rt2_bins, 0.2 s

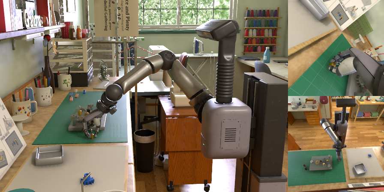R 568 -94 19, 0 0 -100, 100 0 0, 8, tips 13 27 104, 20 47 105, 6 48 105, -8 36 47. Base. Camera 428 1211 496, -6 -97 -23, -100 6 0

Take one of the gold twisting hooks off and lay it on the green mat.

0 128 128 128 128 128 128 255 129 126 129 129 129 128 128 129 128 128 128 128 128 128 128
